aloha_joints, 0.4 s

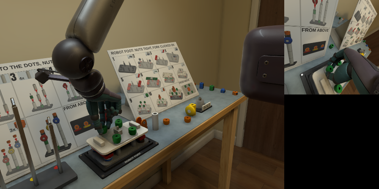R joints -8 66 34 99 90 -66 -27, 493 162 78, 0 0 -100, 58 -81 0, 17, tips 15 31 124, 24 63 125, 6 62 125, -10 40 66, -22 39 59. Torso joints 866. Base. Camera 52 398 329, 71 -63 -31, -68 -73 -6
[-0.138, 1.159, 0.595, 1.733, 1.568, -1.152, -0.474, 0.17, 0.015, 0.031, 0.124, 0.024, 0.063, 0.125, 0.006, 0.062, 0.125, -0.010, 0.040, 0.066, -0.022, 0.039, 0.059, 0.866, 0.000, 0.000, 0.000]

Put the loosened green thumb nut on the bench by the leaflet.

[-0.121, 1.126, 0.566, 1.822, 1.409, -1.056, -0.519, 0.00, 0.018, 0.053, 0.117, 0.022, 0.055, 0.122, 0.005, 0.051, 0.121, -0.010, 0.040, 0.061, -0.020, 0.039, 0.056, 0.866, 0.000, 0.000, 0.000]
